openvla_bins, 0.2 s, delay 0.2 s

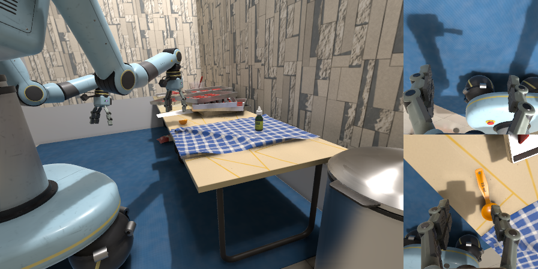R -117 -113 937, 4 94 35, 94 8 -33, 63. L -511 -50 1040, -4 99 12, 88 9 -48, 104. Camera 582, -7 -94 -32

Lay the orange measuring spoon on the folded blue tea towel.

137 140 121 125 110 119 143 128 128 128 128 128 128 255
